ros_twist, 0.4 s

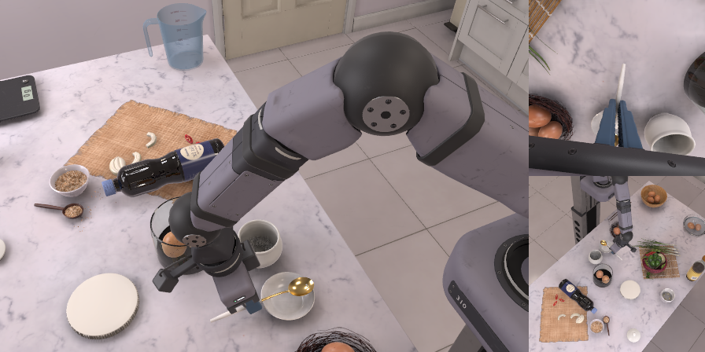R 372 -232 42, -26 1 -97, -4 -100 0, 6. Camera 520 163 809, -27 -63 -73, -92 40 0

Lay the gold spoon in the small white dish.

twist: {linear: {x: 0.000, y: -0.001, z: -0.021}, angular: {x: 0.00, y: 0.00, z: 0.00}}
gripper: {position: 0.000}
